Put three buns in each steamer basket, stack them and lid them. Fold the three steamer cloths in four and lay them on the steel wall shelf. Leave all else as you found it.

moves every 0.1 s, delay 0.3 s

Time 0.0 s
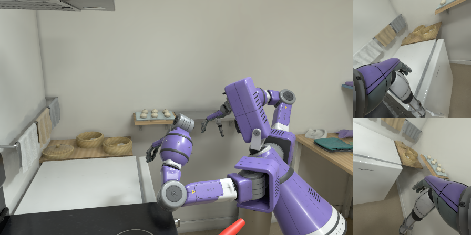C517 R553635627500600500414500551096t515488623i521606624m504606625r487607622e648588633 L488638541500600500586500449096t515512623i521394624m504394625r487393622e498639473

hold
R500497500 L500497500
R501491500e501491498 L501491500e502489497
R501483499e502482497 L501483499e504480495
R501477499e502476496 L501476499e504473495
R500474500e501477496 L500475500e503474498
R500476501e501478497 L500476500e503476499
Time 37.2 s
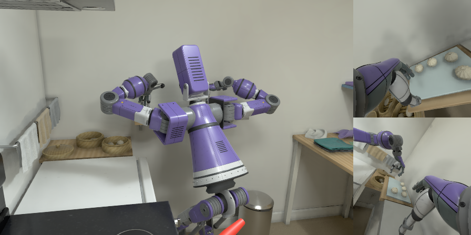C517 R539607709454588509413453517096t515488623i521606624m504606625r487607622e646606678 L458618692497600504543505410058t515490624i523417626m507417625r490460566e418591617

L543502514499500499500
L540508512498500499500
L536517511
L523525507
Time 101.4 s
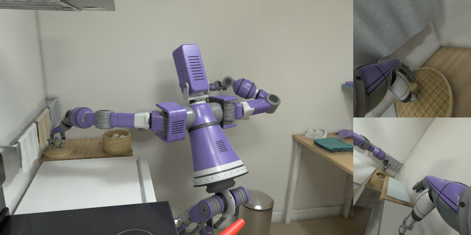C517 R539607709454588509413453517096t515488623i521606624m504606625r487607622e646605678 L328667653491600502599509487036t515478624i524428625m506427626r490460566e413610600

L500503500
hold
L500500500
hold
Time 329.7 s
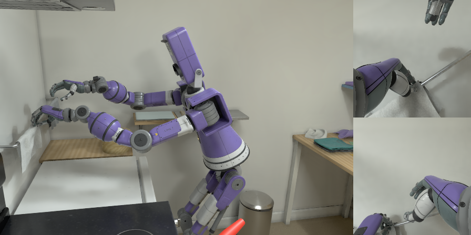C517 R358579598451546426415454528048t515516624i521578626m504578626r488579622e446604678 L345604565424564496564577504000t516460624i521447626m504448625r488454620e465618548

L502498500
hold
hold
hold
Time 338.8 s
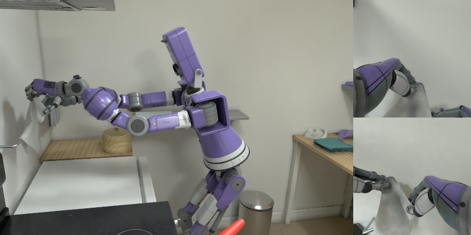C517 R349591572469542414405478523007t515532624i521554626m504555626r488559622e444600652 L347570560427557537568557546000t515460624i521447626m505448625r488454620e460600547

Rt500506500m500496500r500494500
Rt500504499i499497499m500498499r500494500
Rt501513496i499493497m501495498
Rt502521492i498489495m501493496
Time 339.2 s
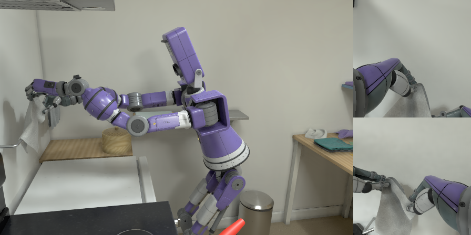C517 R349591572469542414405478523000t515535625i522549625m504549626r488553622e444600652 L347570560427557537568557546000t515460624i521447626m505448625r488454620e460600547

Rt503525491i498486494m501492496
hold
hold
hold
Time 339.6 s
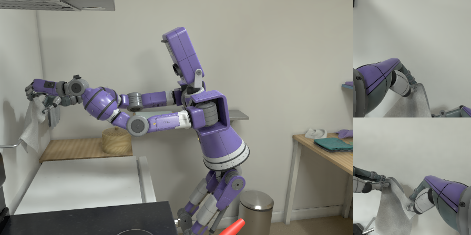C517 R349591572469542414405478523000t515536625i521549625m504549626r488548622e444600652 L347570560427557537568557546000t515460624i521447626m505448625r488454620e460600547

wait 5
R501498501501500500500 L501498500501501500500
R501495501503500500500 L502496499502501499500
R502492502505500501500 L504493498504501499500
R503489503507500502500 L506491497504502498500
R504485505509500502500 L508490497505503498500
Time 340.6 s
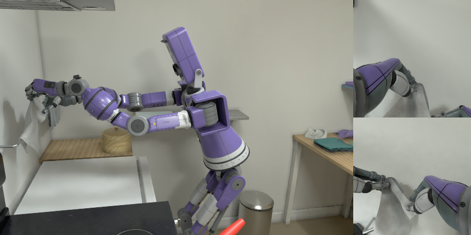C517 R349591573469542415405478523000t515536625i520549625m504549626r488547622e444600653 L347570560427557537568557546000t515460624i521447626m505448625r488454620e460600547

R505481505511500501500 L509487496506503498500
R506479504512499501500 L509487496507503497500
R507479503511499502500 L509487496506503497500
R506479503511500502500 L508488496506503497500
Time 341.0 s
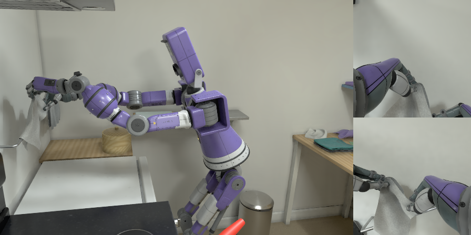C517 R350587574468549419406474521000t515536625i520549625m504549626r488547622e443596654 L349567559429557542571553547000t515460624i521447626m505448625r488454620e460599546

R506480502511500502500 L508489496506503497500
R506479501512500502500 L509488496507503497500
R506481501512500502500 L509489496507503497500
R506479501511500502500e503475495 L508488496506503497500
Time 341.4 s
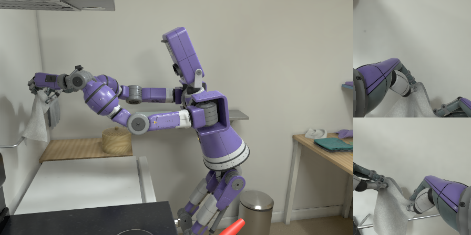C517 R353579576467560427407468516000t515536625i520549625m504549626r488547622e443589654 L353562558433555550574546549000t515460624i521447626m505448625r488454620e460596544

R506478502511500501500e504475494 L508488497506503498500
R507477501511500502500e504476492 L509487497506503498500
R507481501512500501500 L510492497507503497500
R510477502511500502500 L513486498507504498500e503494490
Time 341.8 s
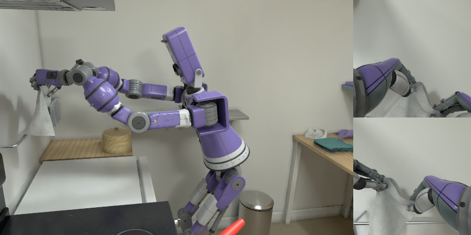C517 R355571577465570438408462510000t515536625i520549625m504548626r488547622e444580652 L357557557438552558578538550000t515460624i521447626m505448625r488454620e461593543

R513484503511500500500 L515494500506504496500e503500486
R515484504511499499500 L517494501505504497500e503501488
R517485504510499498500 L519495503505505497500
R519486505509499498500 L520495503505505497500
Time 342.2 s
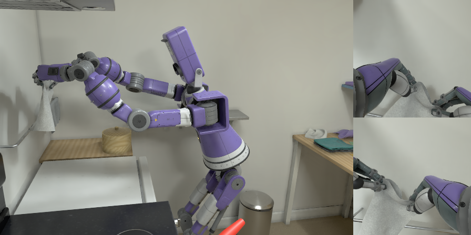C517 R358562578463578450409459503000t515536625i520549625m504548626r488547622e446571649 L361552556442548566581531549000t515460624i521447626m505448625r488454620e461591541

R519493506509499497500 L519500504504505496500
R519490505510499498500 L520497504504505497500
R519490504509499498500 L520497503505505497500
R520489504509499498500 L520498503505505497500
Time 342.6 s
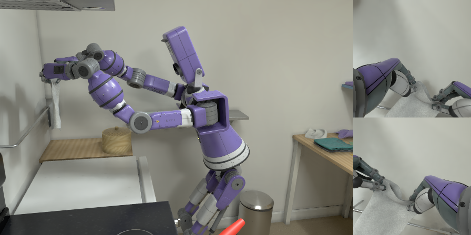C517 R365557581464585461408460497000t515536625i520549625m504548626r488547622e447565649 L369550558448545573585524546000t515460624i521447626m505448625r488454620e463593537

R520489505509499497500 L521497503504505497500
R520488505509499497500 L520497504504505497500
R520489504509499498500 L518498504504504497500
R517491503508499498500 L516499504504504498500
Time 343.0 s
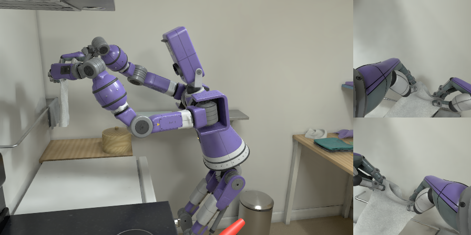C517 R373553583467590472408463490000t515536625i520549625m504548626r488547622e449561650 L377549559455541579589518542000t515460624i521447626m505448625r488454620e464596535

R513493503507499498500 L514499503503504498500
R510494502505499498500 L511499502503503498500
R507495502503500499500 L507499501502502499500
L503500501
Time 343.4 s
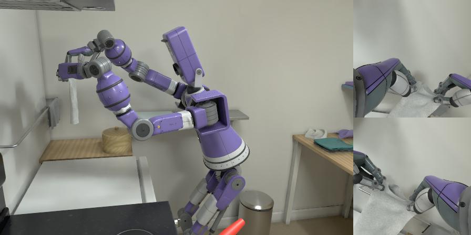C517 R381549586469594484407467485000t515536625i520549625m504548626r488547622e451556650 L385547562461538584592512537000t515460624i521447626m505448625r488454620e464598534

R501499500501500500500 L501500500
hold
R500500500
hold
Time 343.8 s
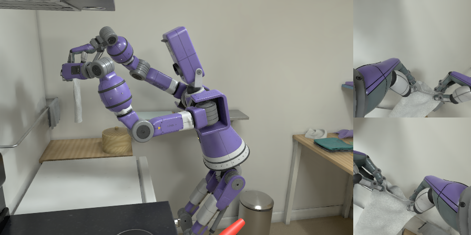C517 R384547587471595488407469483000t515536625i520549625m504548626r488547622e452553649 L389547563464536586593510535000t515460624i521447626m505448625r488454620e465599534

hold
hold
hold
hold
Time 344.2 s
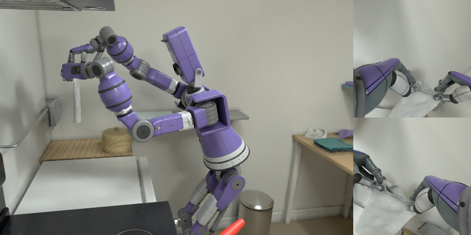C517 R384547587471595489407469482000t515536625i520549625m504548626r488547622e452553649 L389547562464536586593510535000t515460624i521447626m505448625r488454620e465599534

R503502503 L504502503
R508505506499500501500 L509505506499501501500
R514509511499500502500e495508527 L514508510
R519511514498501502500 L518511514498502502500
R525514517498501502500 L523514518498502503500
R530514519498500503500 L527513521497502504500
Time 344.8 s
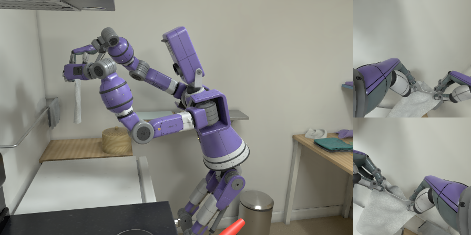C517 R386548588470594488407468483000t515536625i520549625m504548626r488547622e451555652 L391548564464536586593511534000t515460624i521447626m505448625r488454620e465601534

R531518521498500503500 L527516521497503503500
R531519522498501503500 L528518521497503503500
R531518522498501503500 L528519521497503503500
R531518522498501503500 L529519521497503503500
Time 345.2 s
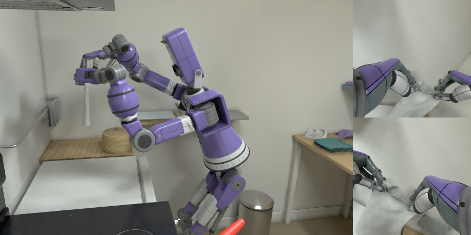C517 R397554596465593485408463484000t515536625i520549625m504548626r488547622e449560666 L401554572464538585593516532000t515460624i521447626m505448625r488454620e466610534

R531518522498501503500e506512531 L529518521497503503500
R530519521498501502500e508509529 L529518521497503503500
R526516519499500502500e507509524 L525515519497503502500
R522515515499500502500e506510519 L519513515497502501500
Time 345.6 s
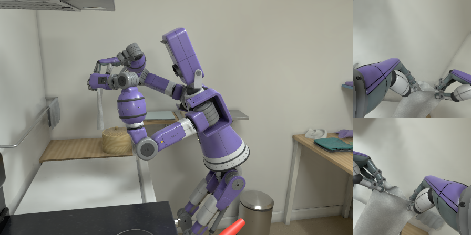C517 R409561605459590483411457487000t515536625i520549625m504548626r488547622e449567681 L412562581465540585593522528000t515460624i521447626m505448625r488454620e469620535

R516509511 L514508511498502502500
R512508508 L510508508
R506502504500500500500 L506504505
hold
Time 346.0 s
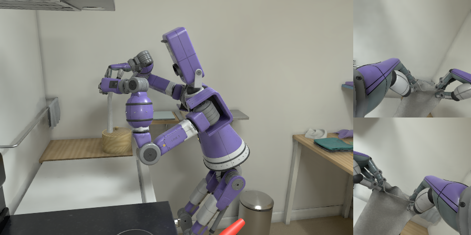C517 R419568613456588481412453489000t515536625i520549625m504548626r488547622e451571691 L421568588466542584593526525000t515460624i521447626m505448625r488454620e472626537

hold
hold
hold
hold
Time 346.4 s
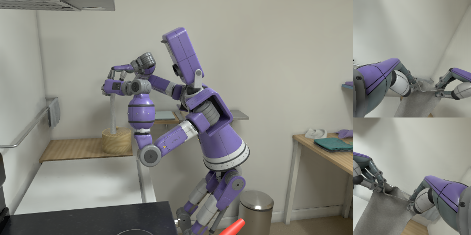C517 R421569615456587480412453489000t515536625i520549625m504548626r488547622e452572694 L424569590467542584593527524000t516460624i521447626m505448625r488454620e473629537

hold
B499500500
B492502495
B479506487
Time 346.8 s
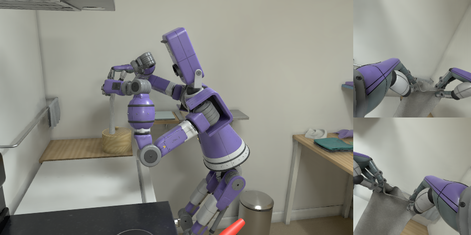C517 R421569615456588481412453489000t515536625i520549625m504548626r488547622e452572694 L424569590467542584593527523000t516460624i521447626m505448625r488454620e473629537

B463511478
B452514472
B447516469
B450515471
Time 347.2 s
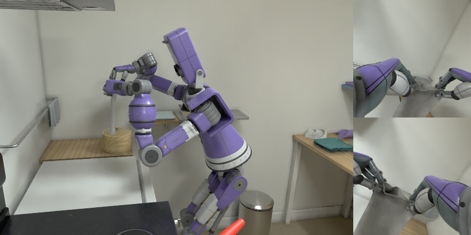C517 R425569617456588482412454491000t515536625i520549625m504548626r488547622e457572695 L427570593469543585594526521000t516460624i521447626m505448625r488454620e475629538

B460511477
Li498522490 B473507484
R497502501 B490503492
B499501494
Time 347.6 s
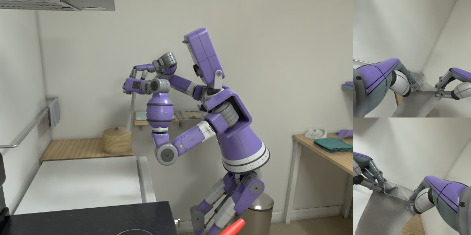C517 R449568623454587485412453498000t515536625i520549625m504548626r488547622e485572698 L449569599476542587595527513000t516460623i521447626m505448625r488454620e490629541

B501500489
B498501480
B495502471
B492503464
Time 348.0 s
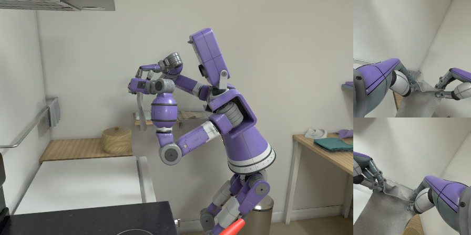C517 R453569626454588487412453501000t515536625i520549625m504548626r488547622e495572699 L453569601478542588596527511000t516460623i521447626m505448625r488454620e495629542

B491504456
B491505449
B490505442
B489506437
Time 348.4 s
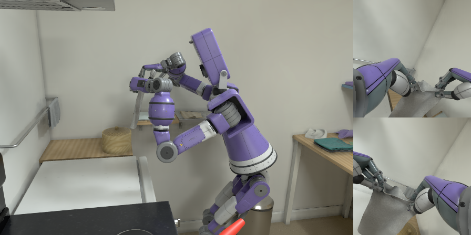C517 R459569637452588492412453510000t515536625i520549625m504548626r488547622e508572706 L455569613488542590596527500000t516459623i521447626m505448625r488454620e491629550

B488506432
B488506427
B487507423
B487508419
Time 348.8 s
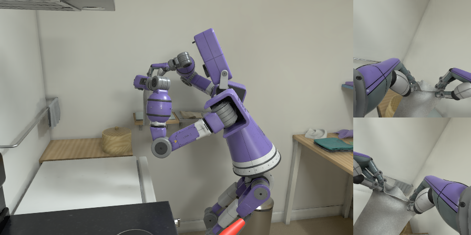C517 R470569655452588500415453526000t515536625i520549625m504548626r488547622e531572714 L462569632504542590595527483000t516459623i521446626m505449625r488454620e486629563

B486508415
B486507415
B485508413
B485508411
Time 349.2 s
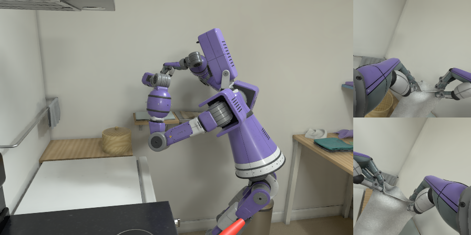C517 R486569673453588510422453542000t515536625i520549625m504548626r488547622e553572718 L473569651522542588590527464000t516459623i521446626m505449625r488454620e483629577

B486508414
B486508413
L499500500 B486508416
Lt503472486 B486507419
